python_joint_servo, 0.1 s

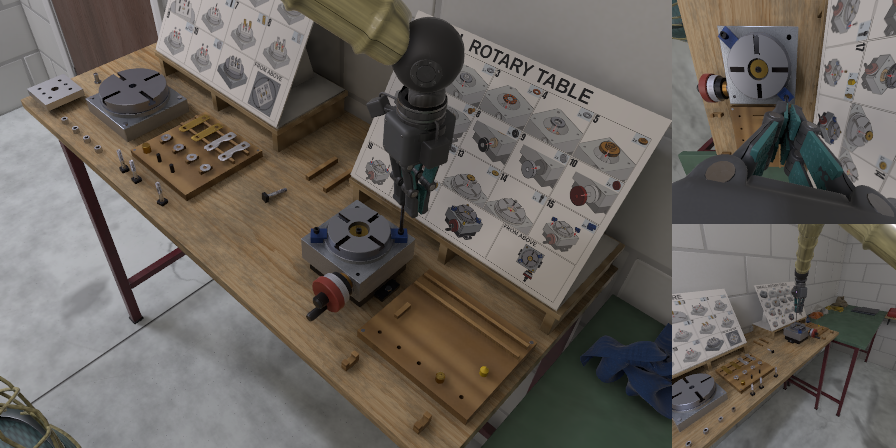R joints 127 1 -46 86 -138 59 -127, 750 -604 1039, 0 0 -100, 94 -35 0, 4. Torso joints 656. Base. Camera 181 -946 1650, 53 45 -71, 65 -76 0
arm.servo_j([2.212, 0.016, -0.811, 1.500, -2.408, 1.025, -2.218])
arm.gripper.move(0.004)
torso.move(0.656)
base.move(0.000, 0.000, 0.000)

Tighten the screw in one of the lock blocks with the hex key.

arm.servo_j([2.194, 0.005, -0.832, 1.497, -2.380, 1.047, -2.112])
arm.gripper.move(0.000)
